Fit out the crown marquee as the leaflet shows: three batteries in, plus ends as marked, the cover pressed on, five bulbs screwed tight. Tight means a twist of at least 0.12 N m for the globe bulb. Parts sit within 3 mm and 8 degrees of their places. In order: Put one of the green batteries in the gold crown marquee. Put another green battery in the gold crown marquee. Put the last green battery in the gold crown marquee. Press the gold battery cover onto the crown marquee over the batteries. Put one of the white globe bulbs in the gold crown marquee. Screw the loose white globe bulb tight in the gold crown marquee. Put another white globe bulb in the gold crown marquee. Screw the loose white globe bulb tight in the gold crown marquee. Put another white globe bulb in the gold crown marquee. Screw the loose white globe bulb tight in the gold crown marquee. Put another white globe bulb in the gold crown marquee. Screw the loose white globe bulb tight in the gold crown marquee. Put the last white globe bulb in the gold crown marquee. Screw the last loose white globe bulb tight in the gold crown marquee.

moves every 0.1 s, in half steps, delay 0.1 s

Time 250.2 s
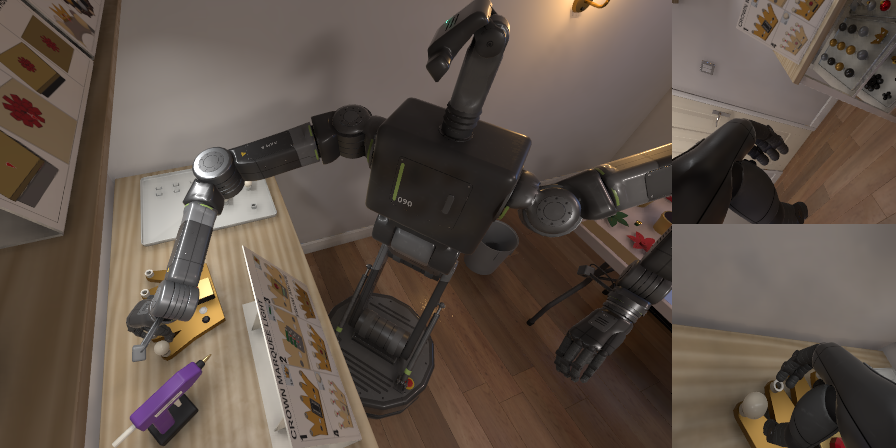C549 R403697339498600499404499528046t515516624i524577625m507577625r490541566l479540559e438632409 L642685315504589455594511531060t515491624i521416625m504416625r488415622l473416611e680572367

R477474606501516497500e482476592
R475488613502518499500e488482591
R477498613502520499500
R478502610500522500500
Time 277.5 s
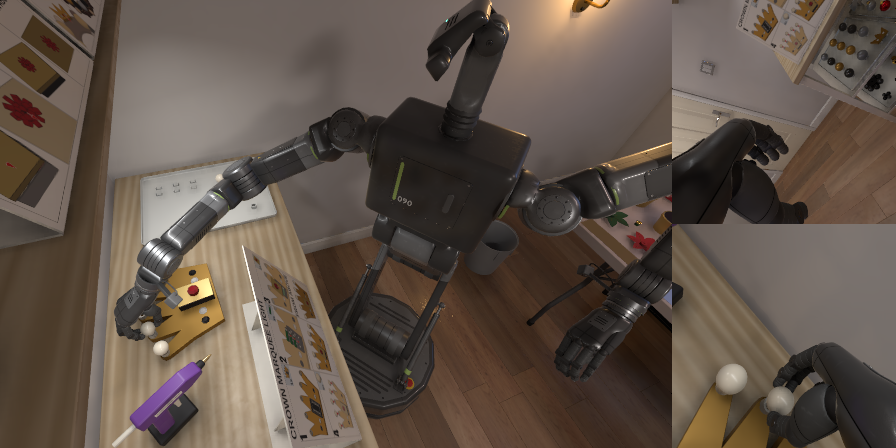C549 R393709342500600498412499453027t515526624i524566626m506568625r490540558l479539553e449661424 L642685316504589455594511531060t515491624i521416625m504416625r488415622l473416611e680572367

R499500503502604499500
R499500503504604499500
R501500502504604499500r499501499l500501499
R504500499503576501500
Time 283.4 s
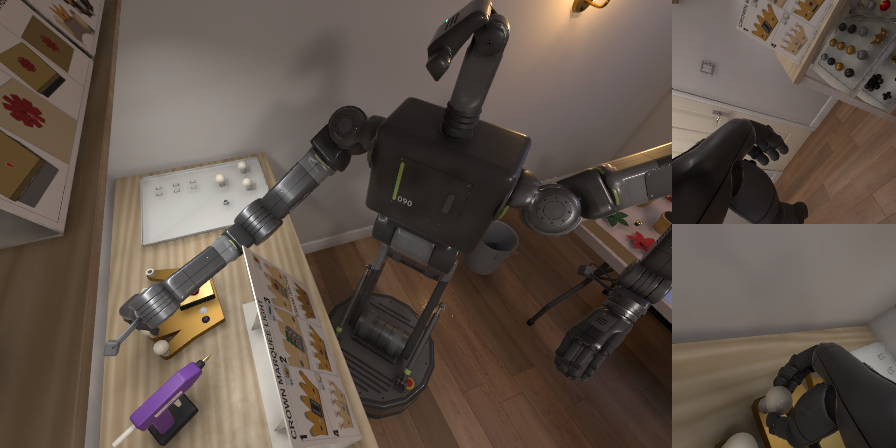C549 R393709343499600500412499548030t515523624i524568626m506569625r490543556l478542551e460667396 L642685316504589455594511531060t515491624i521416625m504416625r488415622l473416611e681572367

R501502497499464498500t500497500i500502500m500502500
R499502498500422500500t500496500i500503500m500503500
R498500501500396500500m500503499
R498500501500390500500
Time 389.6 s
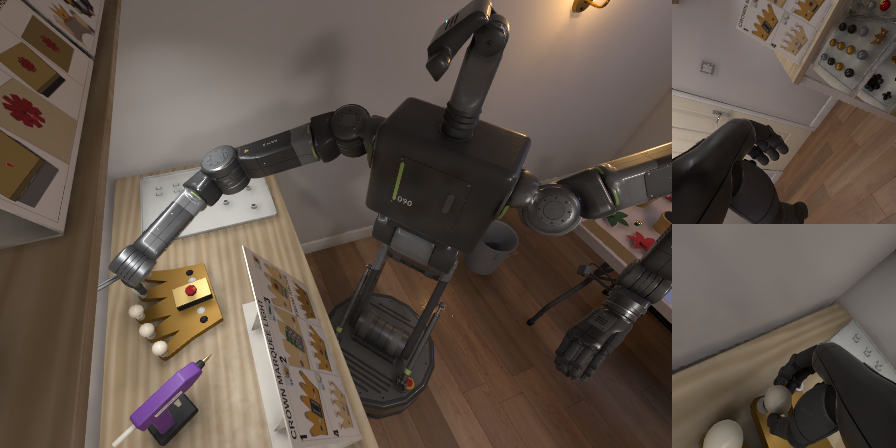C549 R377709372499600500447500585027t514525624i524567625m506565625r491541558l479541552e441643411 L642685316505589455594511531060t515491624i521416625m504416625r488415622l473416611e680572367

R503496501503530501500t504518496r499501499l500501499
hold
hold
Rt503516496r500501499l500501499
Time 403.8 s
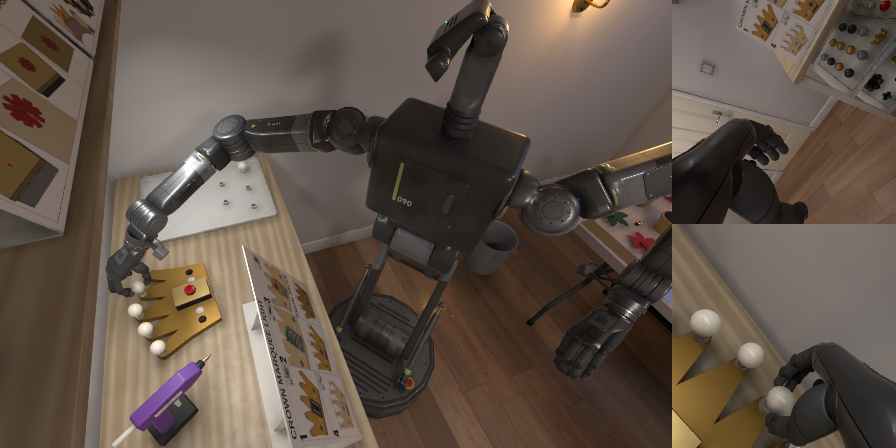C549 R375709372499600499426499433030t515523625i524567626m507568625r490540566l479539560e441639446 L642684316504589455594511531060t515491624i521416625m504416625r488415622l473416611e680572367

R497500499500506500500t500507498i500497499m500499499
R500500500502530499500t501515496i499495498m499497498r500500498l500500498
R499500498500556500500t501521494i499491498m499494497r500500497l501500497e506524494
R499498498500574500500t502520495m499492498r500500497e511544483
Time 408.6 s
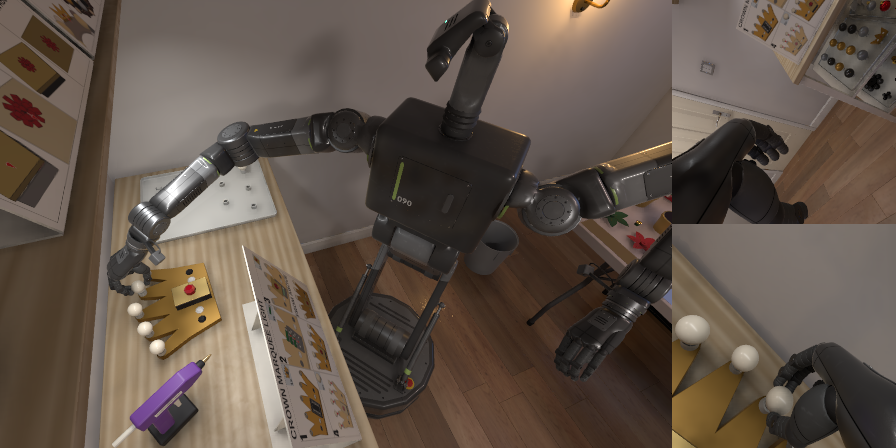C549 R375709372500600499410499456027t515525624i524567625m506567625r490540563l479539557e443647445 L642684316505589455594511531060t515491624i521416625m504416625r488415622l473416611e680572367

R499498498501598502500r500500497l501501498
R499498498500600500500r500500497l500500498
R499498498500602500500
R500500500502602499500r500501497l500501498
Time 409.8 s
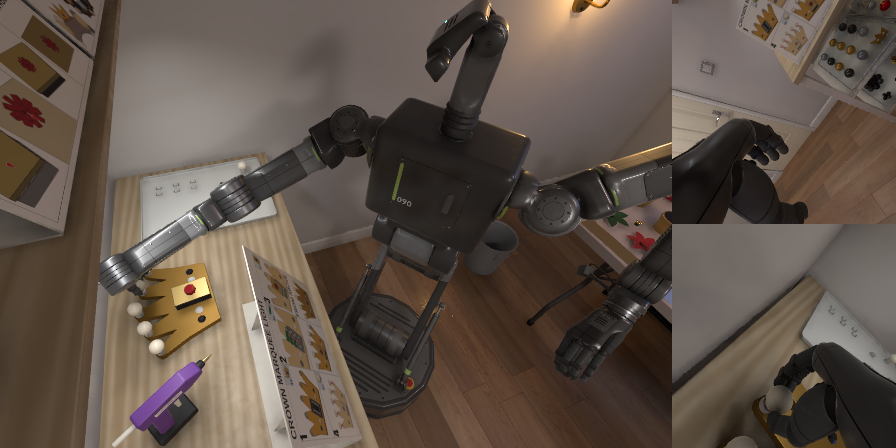C549 R376709373499600501453499588027t515526624i524568626m507568625r490542556l478541551e447652402 L642684316504589455594511531060t515491624i521416625m504416625r488415622l473416611e680572367

R502500499t501509499i499495499m500496499
Rt499500500i500499500m500499500
Rt499499500i500501500m500501500
R501500497500492500500t499499500i500501500m500502500
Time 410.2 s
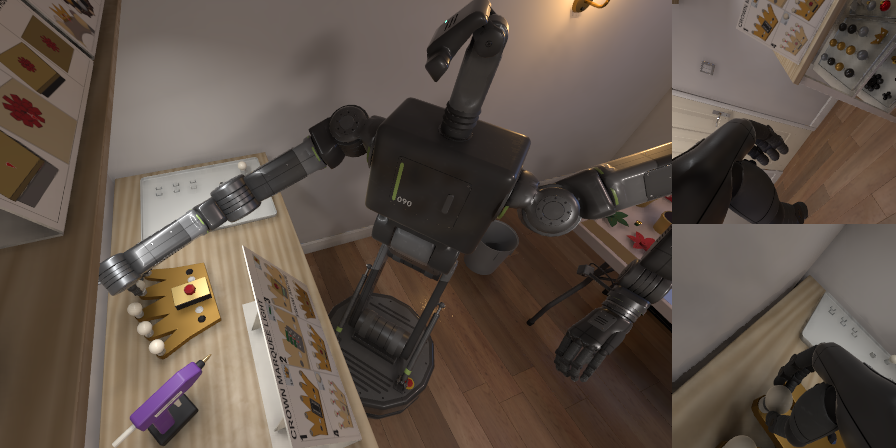C549 R376709373499600501453499588029t516524625i524569626m507569626r490542556l478541551e447652403 L642684316504589455594511531060t515491624i521416625m504416625r488415622l473416611e680572367

R499500498500462500500t499498500i500502500m500502500
R500500500500430500500t500497500i500502500m500503500e487522600
R500500500499410498500t500497500i499504500m500504500r500499504l500500502
R500500500499404498500m500502500l500499503
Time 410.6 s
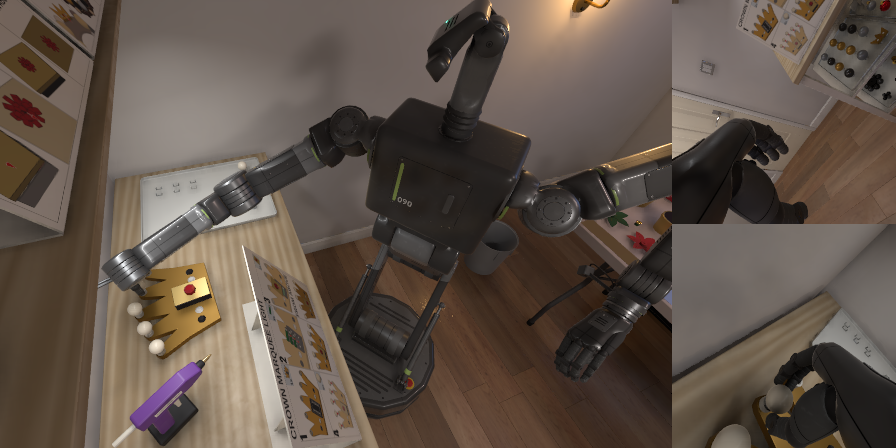C549 R376709373499600501427498568035t515522625i524571626m507572626r490542556l478541551e445656419 L642685316504589455594511531060t515491624i521416625m504416625r488415622l473416611e680572367

R499500498499400498500i500501500r500497505l501498506
R499498496500398500500t500499500r500499505
R499498496498398501500r500500504l500500503e492460590
R499498496497400499500r500501503l500500502
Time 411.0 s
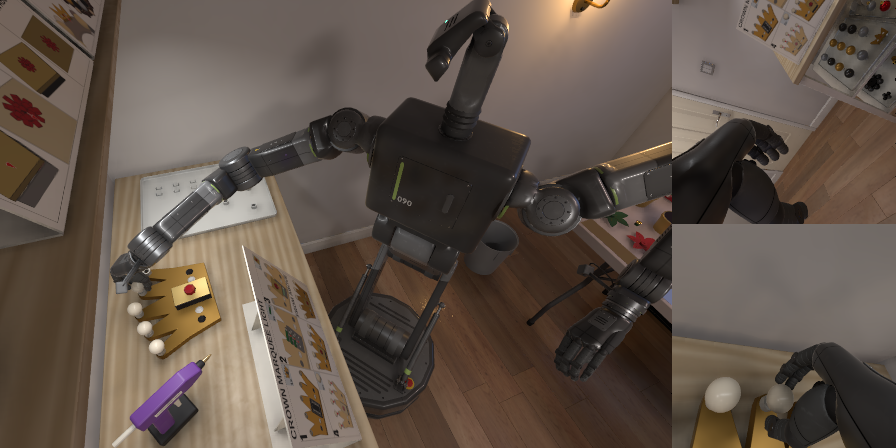C549 R376710373499600501400499503038t515521625i524574626m507573626r490540563l479539557e444651439 L642684316504589455594511531060t515491624i521416625m504416625r488415622l473416611e680572367

R499496498497408499500r500500502l500500502
R499496498498420501500r500500502e493464532
R497496497498430501500
R497496497498456501500
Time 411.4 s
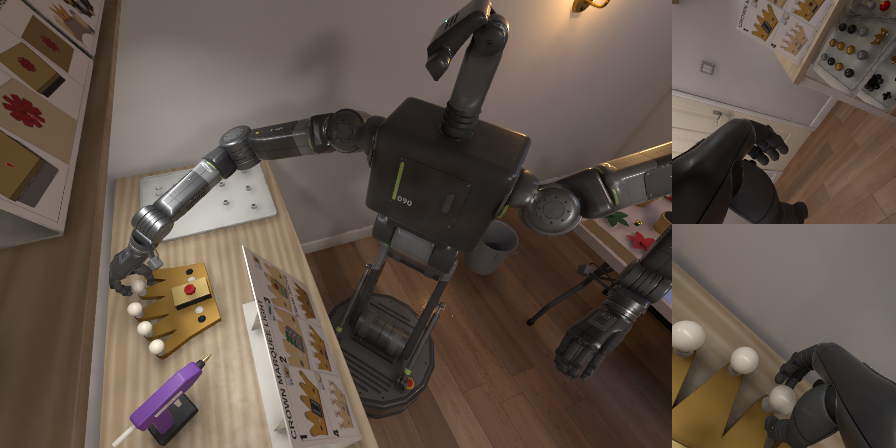C549 R376710372499600500417500444038t515520625i524573626m507573626r490540566l479539559e443644447 L642684316504589455594511531060t515491624i521416625m504416625r488415622l473416611e680572367

hold
hold
hold
R497498499t500505500i500492500m500494500
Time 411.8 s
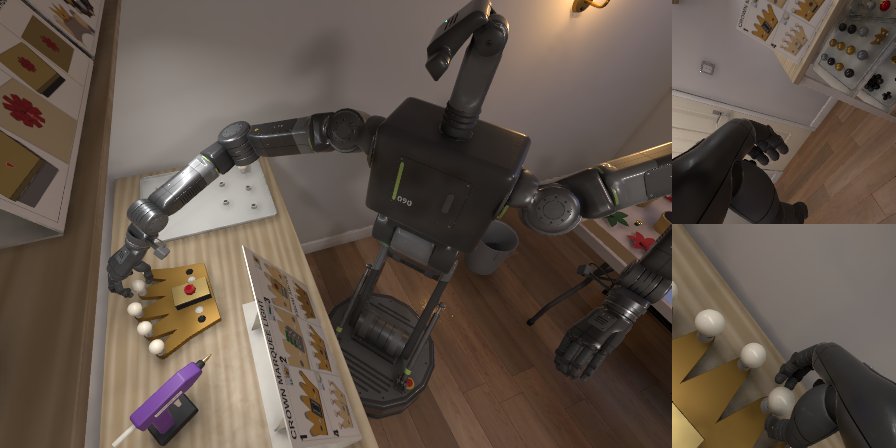C549 R376709372499600499426499433038t515520625i524573626m507573626r490540566l479539559e443644447 L642684316504589455594511531060t515491624i521416625m504416625r488415622l473416611e680572367

R496498501
R496500501t500505500i500492499m500494499
R496502501t500501500m500498499
R496502501500502500500t500507498i499494498m499496498r500500499l500500499
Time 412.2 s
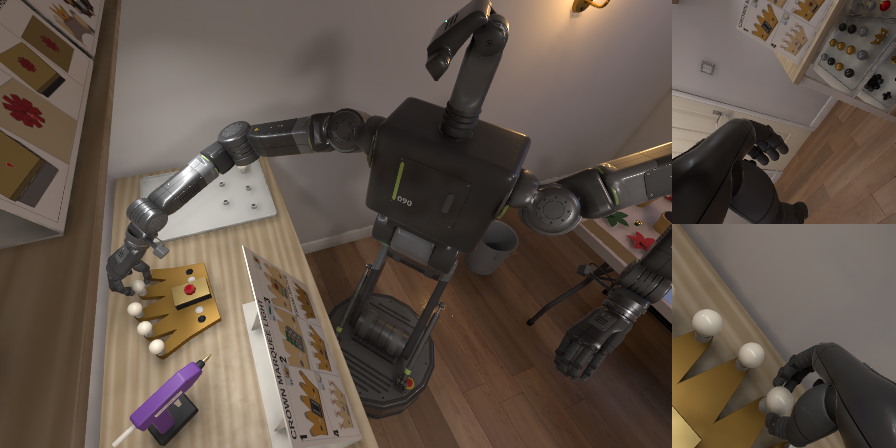C549 R375709373499600499426499433030t515523625i525567626m507568626r490540566l479539559e443644447 L642684316504589455594511531060t515491624i521416625m504416625r488415622l473416611e680572367

R498500501500508500500t501514497i498492498m499493498r500500497l500500497
R500502500502532499500t501519495i498490497m499492497l501500497e506520498
R498500501502560499500r500500497e513540489
R500502500500580500500i498489497r500500497l501501498
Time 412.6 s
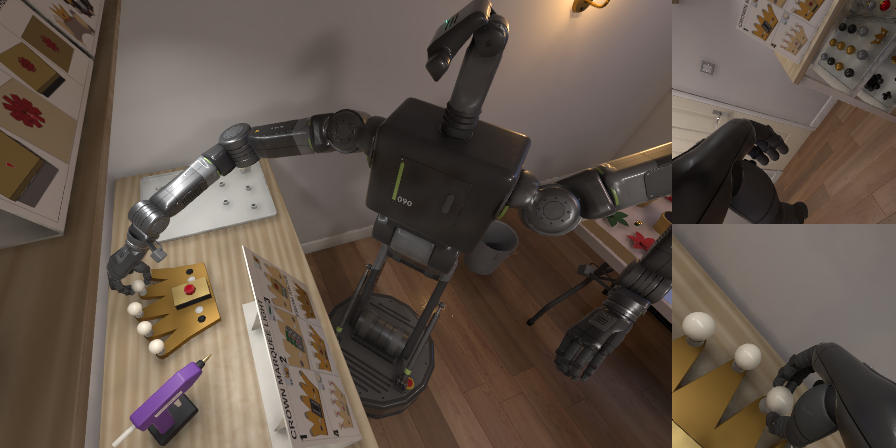C549 R375710373500600499409499458027t515525624i524566626m506567625r490540562l479540556e444648446 L642684316505589455594511531060t515491624i521416625m504416625r488415622l473416611e680572367

R499502498500592500500l500500498
R499502498503598501500r500500497l500500498
R500500500503600501500l500500498
R500500500500600500500r500501497l500501498
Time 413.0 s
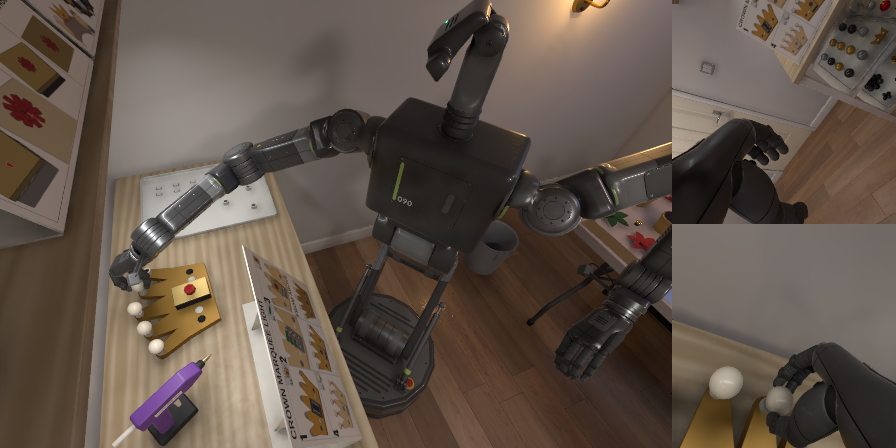C549 R375710373499600500401499517027t515525624i524566626m506567625r490540560l479540554e446656434 L642685316504589455594511531060t515491624i521416625m504416625r488415622l473416611e680572367

R499500498500602500500
R499500498502598499500r500501498l500501498
R501500497502590499500
R501502497502578499500
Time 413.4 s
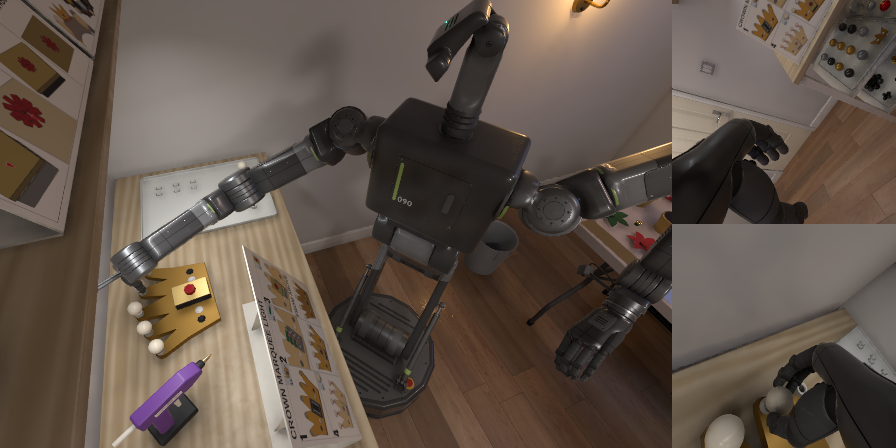C549 R375710374499600500436499577027t514525624i524566626m506567625r490541557l478541552e447657411 L642685316504589455594511531060t515491624i521416625m504416625r488415622l473416611e680572367

R501502497502546499500m501493498r499501499l500501499
R501500497
hold
hold
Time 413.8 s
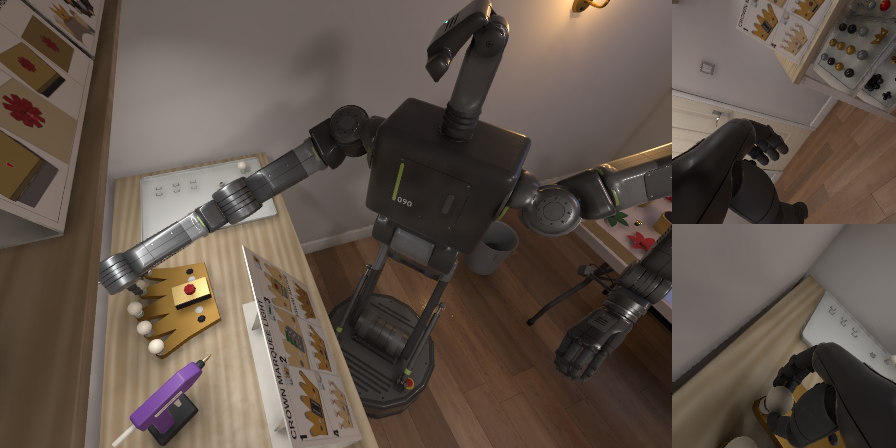C549 R375710374499600501453499588027t514525624i524566626m507567625r490542556l478542551e448653402 L642685316504589455594511531060t515491624i521416625m504416625r488415622l473416611e680572367

R501500497500500500500t502517496r500501499
Rt501508498i499495499m500497499r500501500
Rt500499500i499500500m499500500r500499500
Ri500501500m500501500r500499500
R501500497500492500500t500498500i500501500m500501500
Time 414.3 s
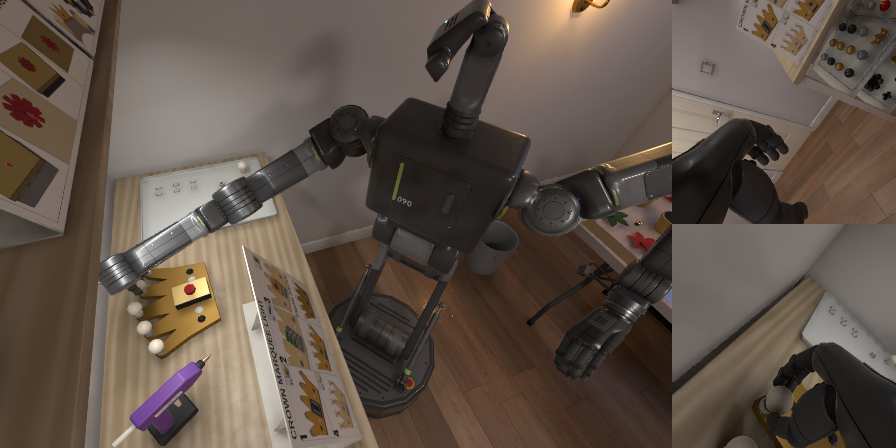C549 R375710374499600501453499588030t514524624i524568626m506569625r490542556l478542551e448653401 L642685316504589455594511531060t515491624i521416625m504416625r488415622l473416611e680572367

R501500497500462500500t500498500i500501500m501502500
R499500498500430500500t500496500i500502500m500503500e491530599
R497500499500412500500t500497500i500503499m500503499
R498500501499402498500
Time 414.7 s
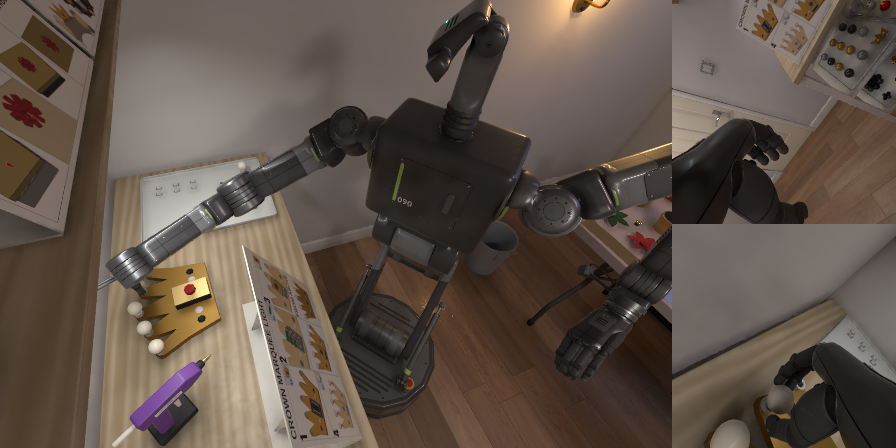C549 R375710373499600501416498554037t514520624i525571626m506573625r490542556l478542551e447658418 L642685316504589455594511531060t515491624i521416625m504416625r488415622l473416611e680572367

R499498498499400498500i500504500m500501500r500499502l500498502
R499496498498400501500i499502500r500499506l500499503e489472604
R499496496498400501500t501500500r500499505l501498506
R497498499500400500500
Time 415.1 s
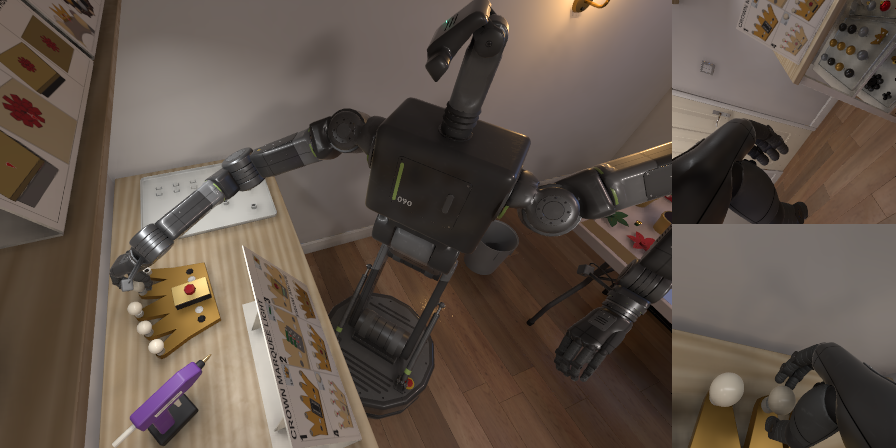C549 R376710373499600501401499484039t515520624i524574625m506573625r490540561l478540555e445654439 L642684316504589455594511531060t515491624i521416625m504416625r488415622l473416611e680572367

R497498499499408498500i500499500r500500502l500500503
R496496499497418499500r500500502l500500502e491462533
R496496499496432501500r500500502
R493496498497462503500r500500502
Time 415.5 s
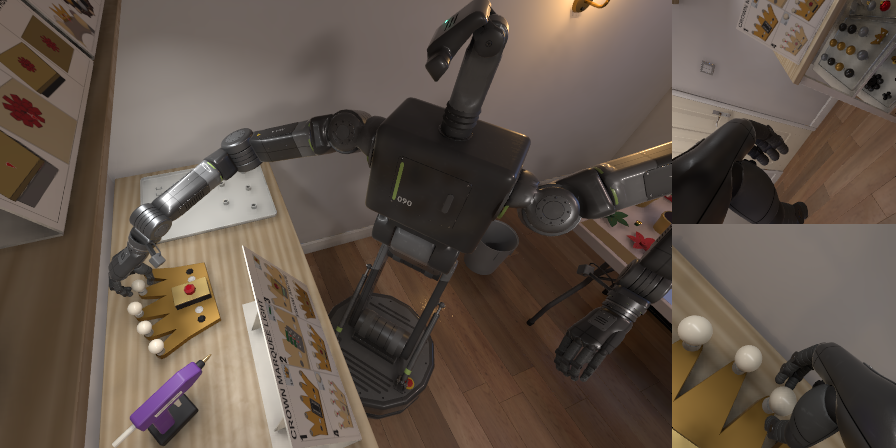C549 R376710372499600500421499438038t515520624i524573625m506573625r490540563l478540558e444647447 L642684316504589455594511531060t515491624i521416625m504416625r488415622l473416611e680572367

Rr500500502l501500501
Rr500500502
R499498498500500500500
Rl500499501
Rt500501500i500499500m500499500
Rt500505500i500495500m500496500
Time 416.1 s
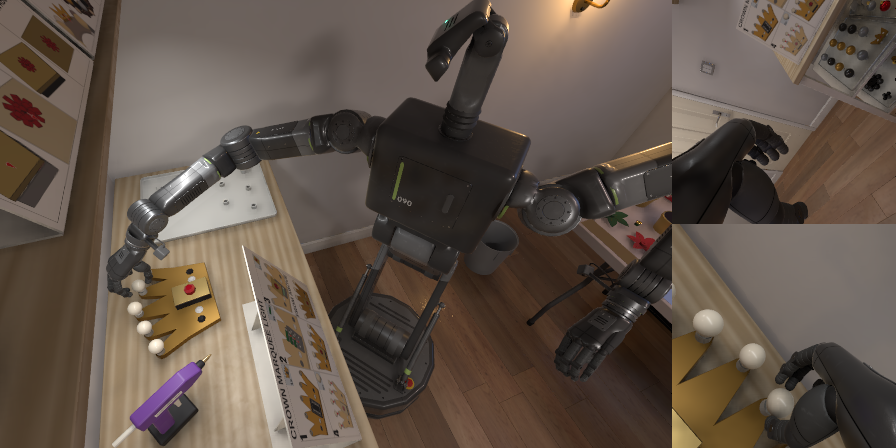C549 R375710372499600499425498434038t515520624i524573625m506573625r490540566l479539560e444647447 L642684316504589455594511531060t515491624i521416625m504416625r488415622l473416611e680572367

R498498501i500495500m500496500
Rt500499500i500495500m500495500
R498498501i500495500m500495500
R497500499499502498500i500495500m500496500
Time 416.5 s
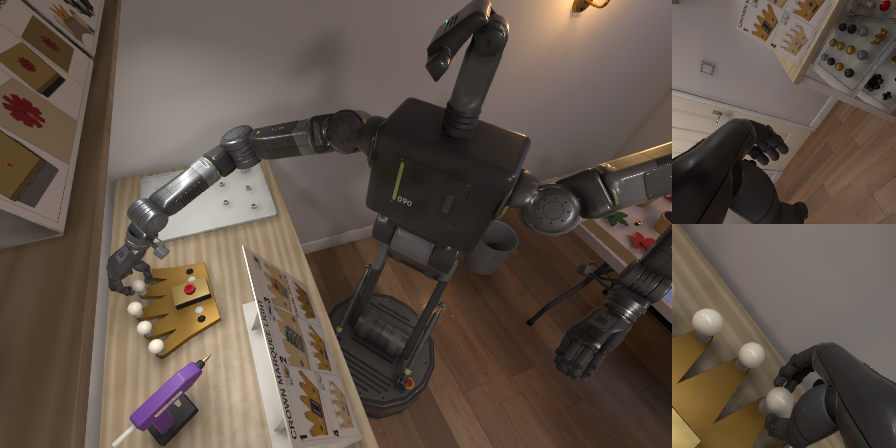C549 R375709373499600499425498434032t515521624i524567626m506567625r490540566l479539560e444647447 L642684316504589455594511531060t515491624i521416625m504416625r488415622l473416611e680572367

Rt500501500i500499500m499500500
R502500499502524499500t500508499i499497499m500498499r500500499l500500499e506514498
R502500499502556499500t501514498i499494498m500495498r500500497l501500497e516538490
R502500499500578500500t501515497i499492498m500493498
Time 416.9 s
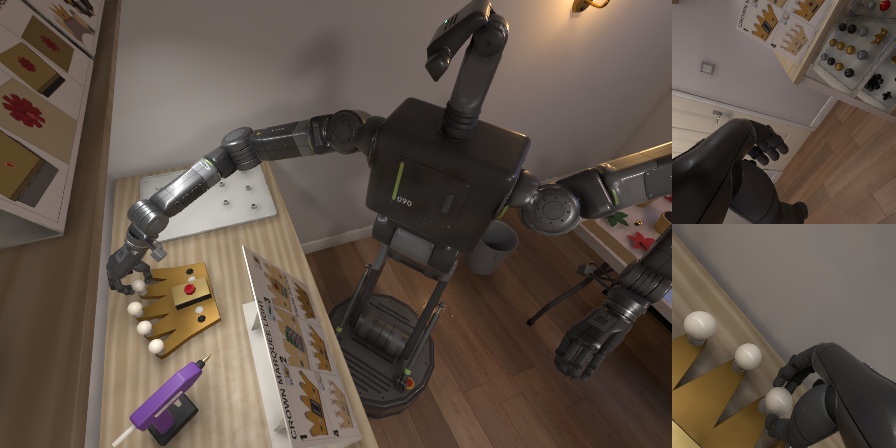C549 R375710373500600499411499455028t514524624i524566626m506567625r490540564l479539558e445650446 L642684316505589455594511531060t515491624i521416625m504416625r488415622l473416611e680572367

R502500499500592500500t502515496i499490497m500492497r500500497l501501497
R501500497503598501500i498490497r500500497l501501497
R501500497503600501500
R501500497500600500500r500500497l500500498
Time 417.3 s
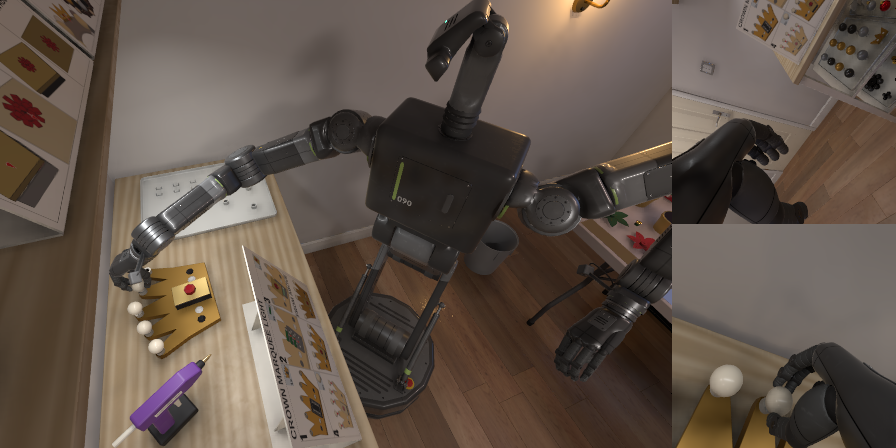C549 R375710374499600500401499514027t515524624i524566625m506566625r490540561l479540555e447658434 L642684316504589455594511531060t515491624i521416625m504416625r488415622l473416611e680572367

R501500497500600500500
R501500497502598499500t503515497r500501497l500500498
R503500497502592499500
R503500497502584499500
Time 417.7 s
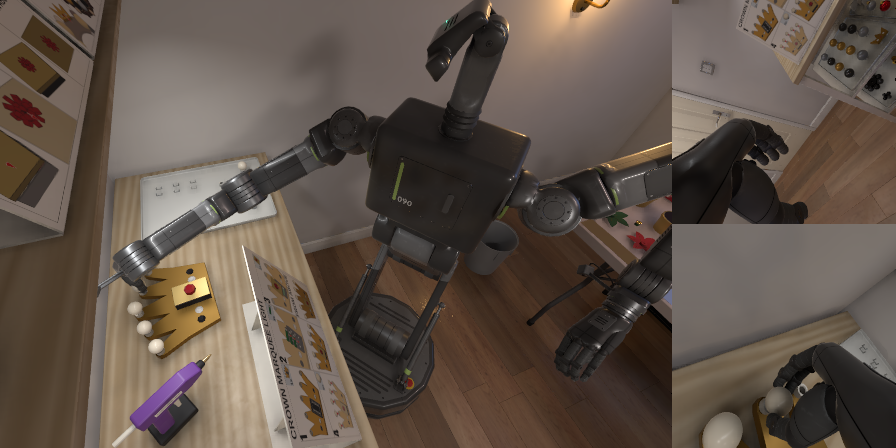C549 R375710374499600500434499575027t515524624i524566625m506566625r490541558l479540553e448659411 L642685316504589455594511531060t515491624i521416625m504416625r488415622l473416611e680572367

R503500497502554499500r500501499l500501499
hold
hold
Rr499501499l500501499
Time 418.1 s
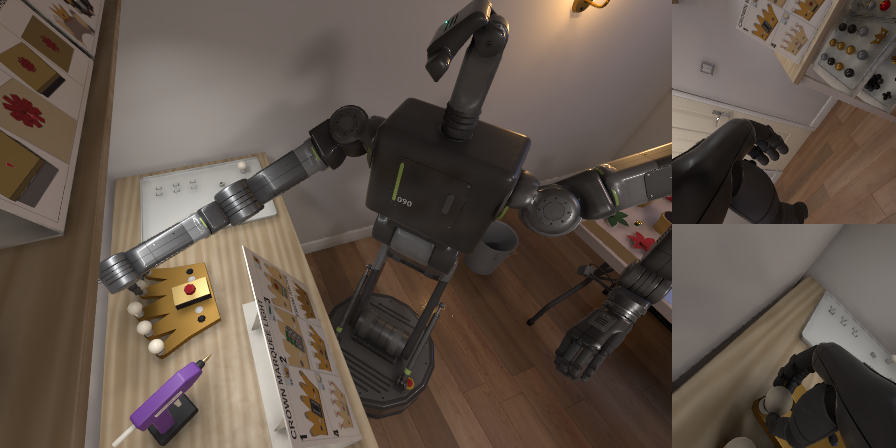C549 R375710374499600501453499588027t516524624i524566625m506566625r490542557l478541552e449655402 L642685316504589455594511531060t515491624i521416625m504416625r488415622l473416611e680572367

hold
Rt501508499i499495499m500496499r500501500
Rt500501500i500499500m500499500r501499501l500499501
Rt500499500i500501500m500501500
Rt500498500i500501500m500501500
R499500496500482500500t500498500i500502500m500502500
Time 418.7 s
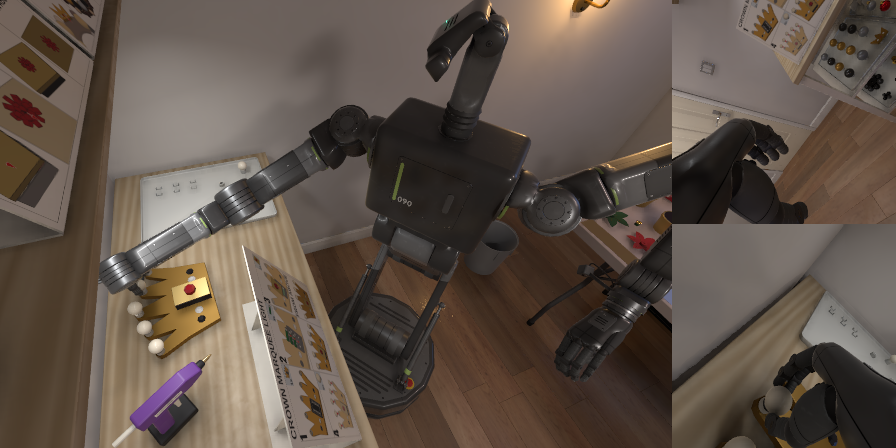C549 R376710374499600501452499588032t516522624i524569626m506568625r491541557l478540552e449655402 L642685316504589455594511531060t515491624i521416625m504416625r488415622l473416611e680572367

R497500497500450500500t500497500i500502500m500502500
R497500499500420500500t500498500i500502500m500503500e494532606
R500498500500406500500t500499500m500502499
R502498499499402498500i500502500m500502500r500500501
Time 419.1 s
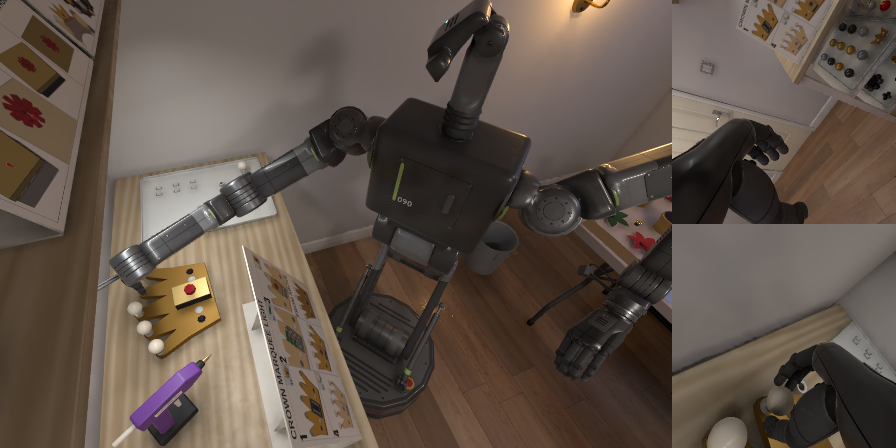C549 R375710374499600500412499548036t516520624i524571626m506571625r491541557l478540552e448660420 L642685316504589455594511531060t515491624i521416625m504416625r488415622l473416611e680572367

R500500500499400498500i499502500r500498503l500500503
R499500498500400500500m500501500r499499506l501499503
R499498496500400500500t499500500m500501500
R499496496500402500500l501498503
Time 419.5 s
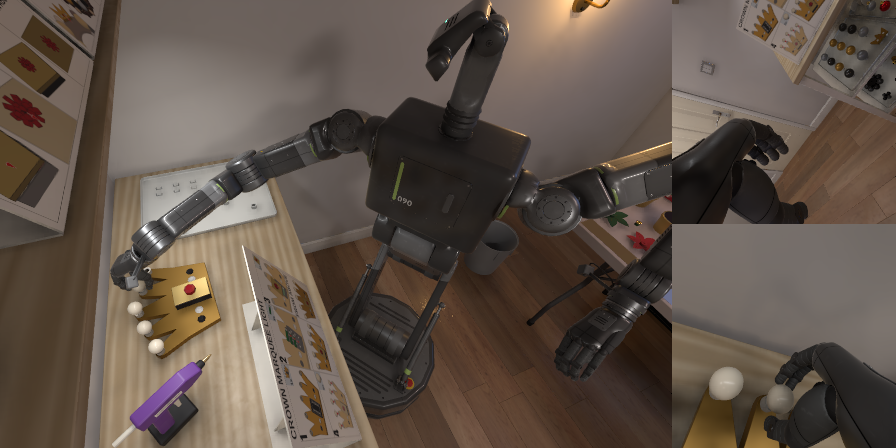C549 R376710373499600501402499478038t515520624i523573626m506573625r490540563l479539555e447657439 L642684316504589455594511531060t515491624i521416625m504416625r488415622l473416611e680572367

R497496497498410501500r500500502e486456550
R496498499497420499500r500500502l500500502
R496498499497442499500r500500502l500500502
R495496498498472501500
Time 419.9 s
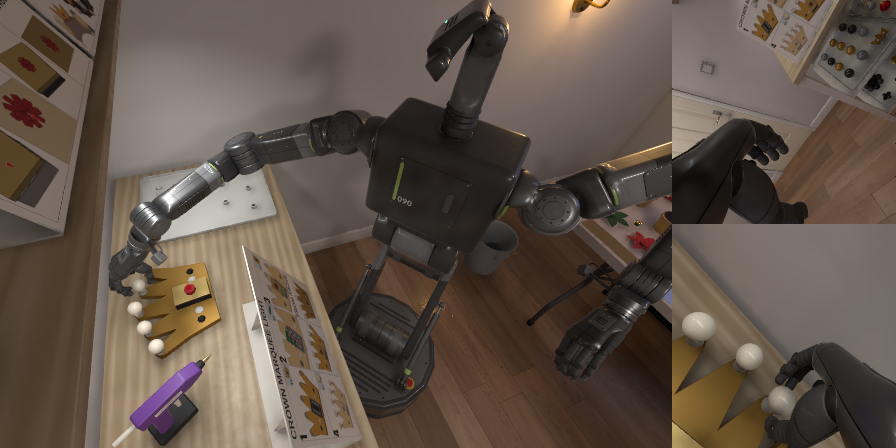C549 R376710373499600500423500436038t515520624i523573626m506573625r490540565l479539558e445650446 L642684316504589455594511531060t515491624i521416625m504416625r488415622l473416611e680572367

hold
Rl500501501
hold
Rt500503500i500495499m500497500
R500500500t500505500i500493499m500496500
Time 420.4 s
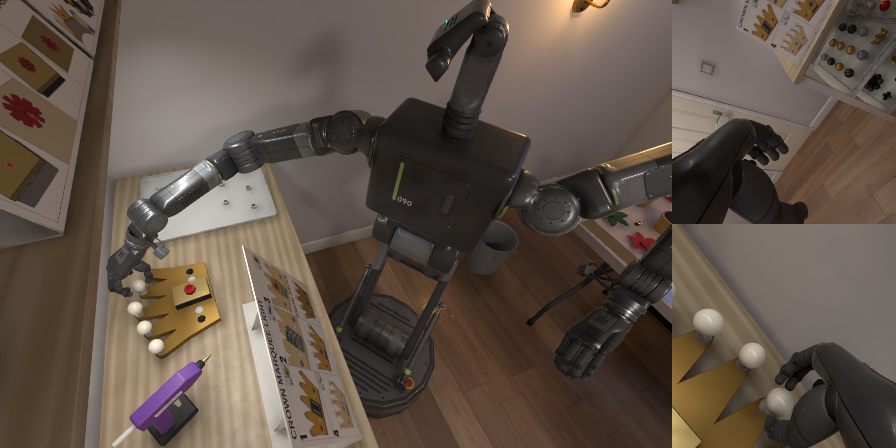C549 R375710373499600499425499434037t515520624i523572626m506572625r490540566l478539559e445650446 L642684316504589455594511531060t515491624i521416625m504416625r488415622l473416611e680572367

R498500501t500505500i500494500m500495500
R498498501500502500500t500501500i500496500m500496500
R497498499t500499500i500501500m500496500
Rt500501500i500499500m499500500
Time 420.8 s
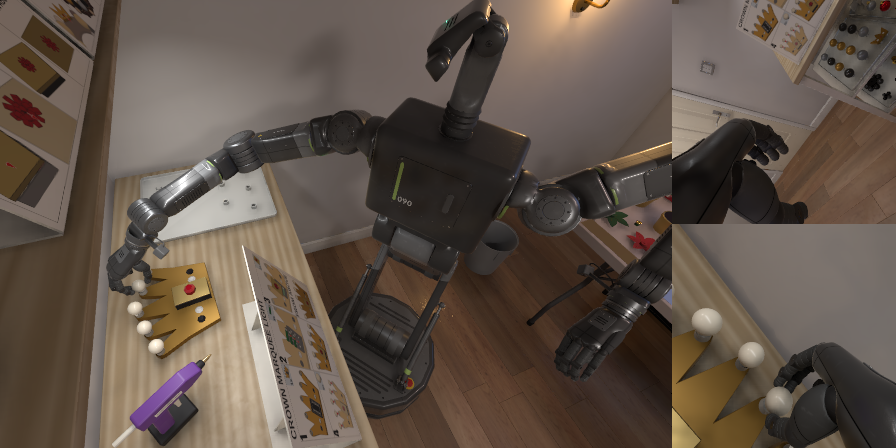C549 R375710373499600499425499434031t515522625i524567626m506568625r490540566l478539559e445650446 L642684316504589455594511531060t515491624i521416625m504416625r488415622l473416611e680572367

R498500501500508500500t500508499i499495499m500498499
R499500498500538500500t501515497i499492498m500496498r500500497l501500497e510526492
R501500497500570500500m500495498e519550476
R501500497500592500500t501514496i499492498m500494498r500500497
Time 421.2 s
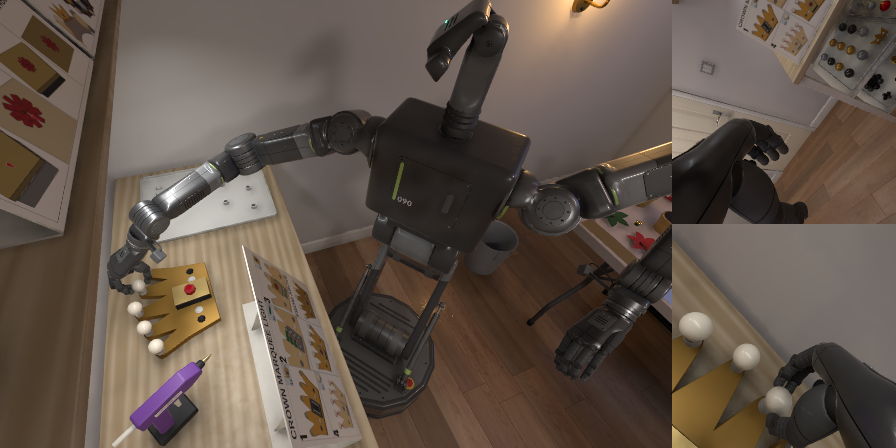C549 R375710373499600499407499463028t514524624i524567625m506567625r490540563l479539557e447655444 L642684316504589455594511531060t515491624i521416625m504416625r488415622l473416611e680572367

R501500497500598500500t502515496i499491498m500493498r500500497l501501498
R501498497500602500500t503517496i499490498l501501498
R501498497502602499500m499492498r500500497l500500498
R501498497502602499500i498490497r500501497l500500498
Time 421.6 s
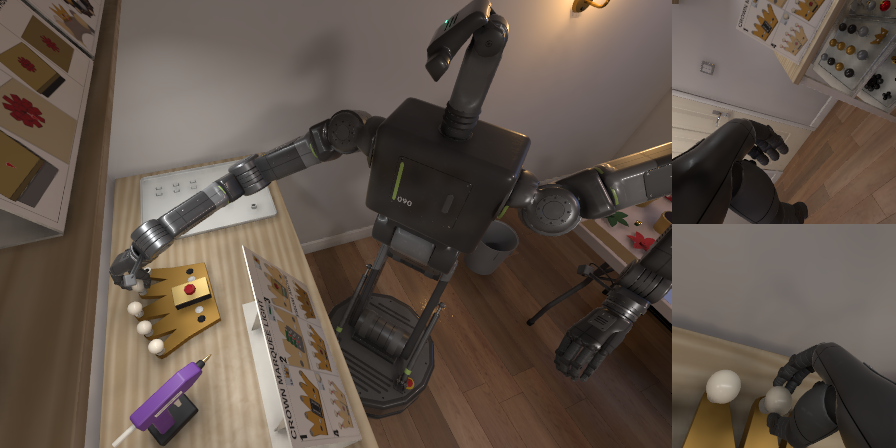C549 R375710374499600499406500533027t515524624i525566626m506566625r490540560l479540554e449662430 L642684316504589455594511531060t515491624i521416625m504416625r488415622l473416611e680572367

R501500497502602499500m500493498l500500498
R501500497502596499500
R501500496502588499500t503518496r500501498l500501498
R501500496502566499500
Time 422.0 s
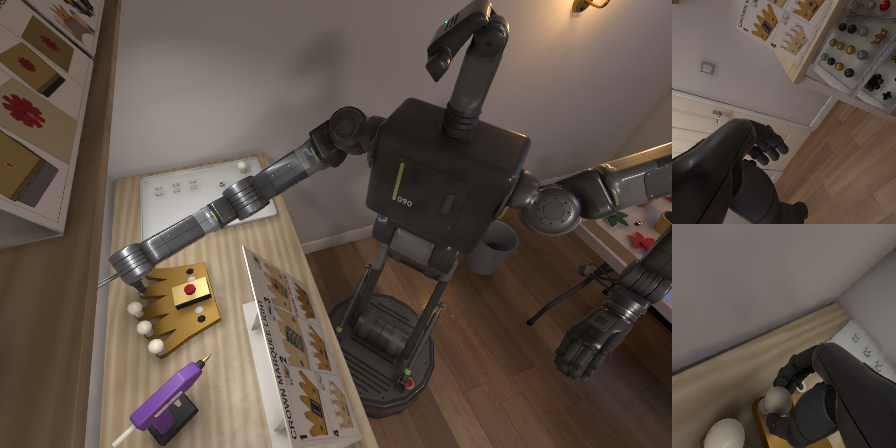C549 R375710374499600500441500581027t514524624i524566625m506566625r490541558l479540552e450659406 L642685316504589455594511531060t515491624i521416625m504416625r488415622l473416611e680572367

R501498496502534499500
Rr499501499l500501499
R501500497
Rt503516496m500494498r500501499
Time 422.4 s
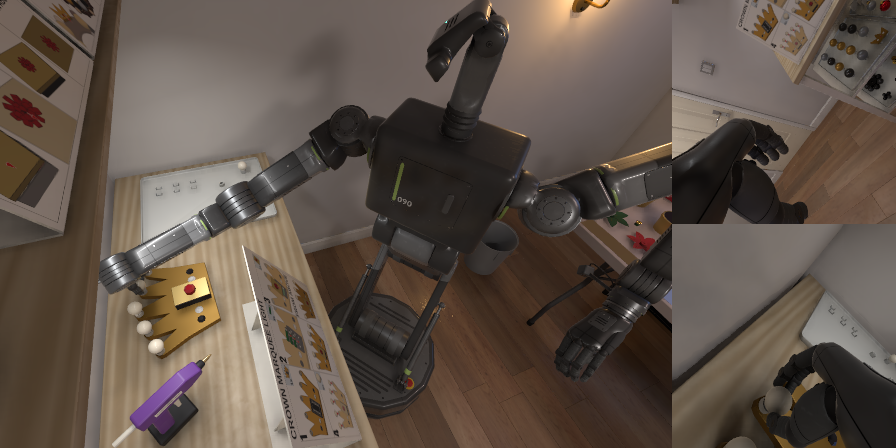C549 R376710374499600501453499589027t515525624i524567625m506566625r490542556l478542551e450656400 L642684316504589455594511531060t515491624i521416625m504416625r488415622l473416611e680572367

Rt503512497i499492498m500495498r500501499
Rt502510498i499494499m500496499r500501500
Rt500503500i499498500m500498500r499500500
R499500496t500499500i499500500m500501500r500499500
R499500496500498500500t500499500i500501500
R499502496500492500500t500498500i500501500m500501500
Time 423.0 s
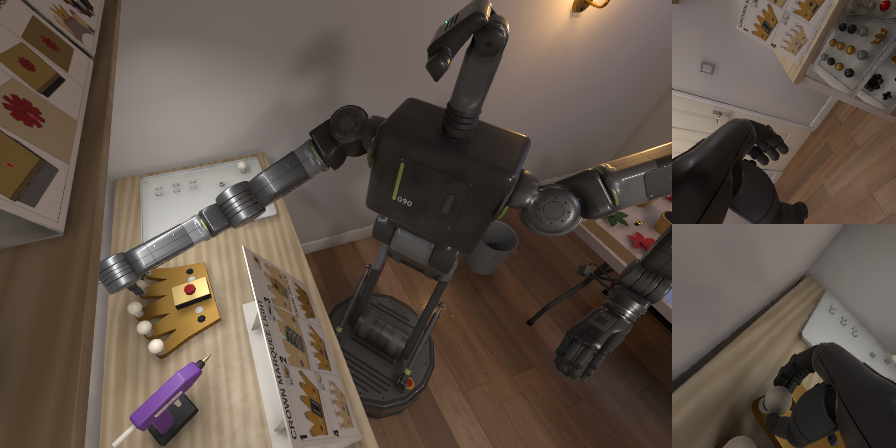C549 R376710374499600501453499588031t515523625i524569626m506568625r490542556l478542551e450655400 L642685316504589455594511531060t515491624i521416625m504416625r488415622l473416611e680572367

R499502498500466500500t500498500i500502500m500502500
R499500498500434500500t500496500i500505499m500505500r500500502l500499501e499540592
R500500500500414500500t500498500r500499504l501497503
R500500500500404500500i500502500r500501505l500499504
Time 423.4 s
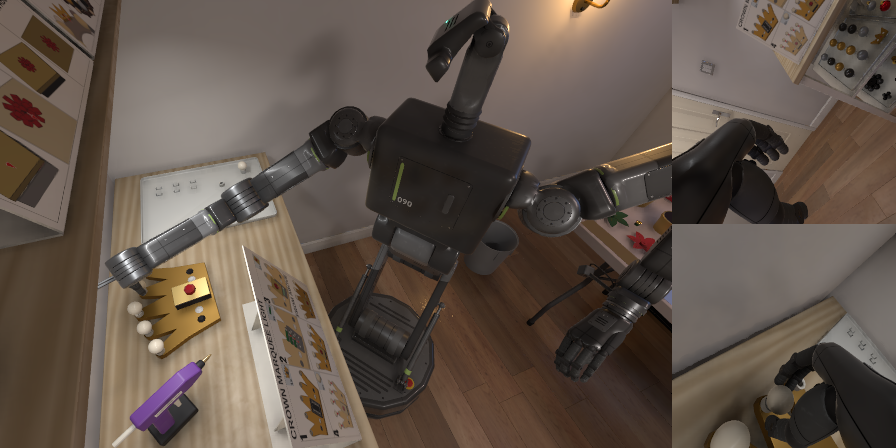C549 R375710373499600501417499556039t515520625i524574625m506573626r490541559l478540553e450662415 L642685316504589455594511531060t515491624i521416625m504416625r488415622l473416611e680572367

R498498501500400500500r500499506l500499503
R498498501500400500500r500500504l501500505
R499498498500400500500l501499504e491472597
R501500497497400499500r500500502l501500504
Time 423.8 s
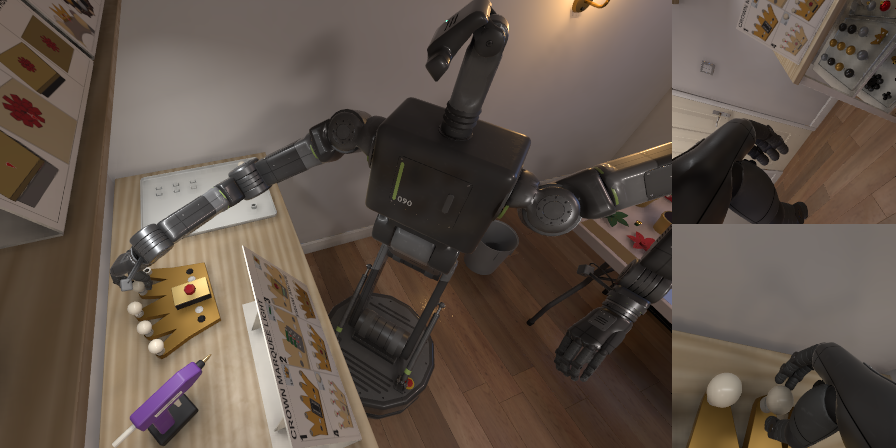C549 R376710373499600501401499487039t515520625i524573626m506574626r490541564l479539558e449661437 L642685316504589455594511531060t515491624i521416625m504416625r488415622l473416611e680572367

R499498498497404499500
R497496499498408501500r500500502l500500501
R496496499498428501500r500499501e487466522
R496496499498464501500
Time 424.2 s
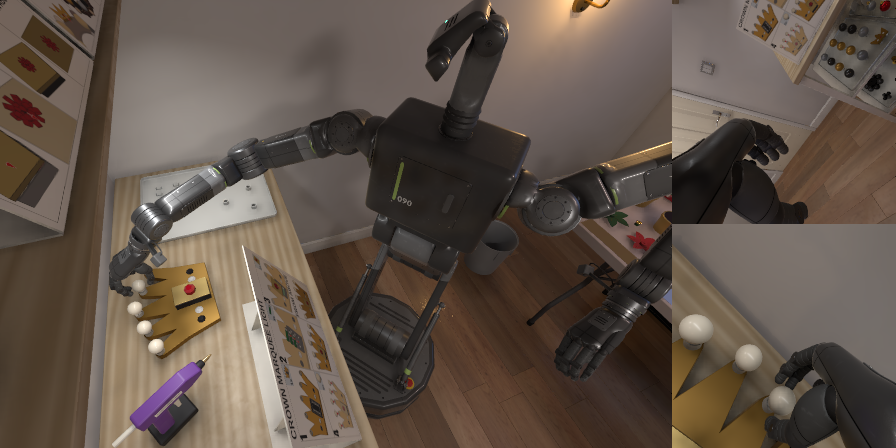C549 R376710373499600500422499437039t515520625i524573626m506574626r490541566l479539560e447653446 L642684316504589455594511531060t515491624i521416625m504416625r488415622l473416611e680572367

R497498499498490501500
R499500498
hold
Rt500503500i500496500m500497500
R497500499t500506500i500493500m500494500
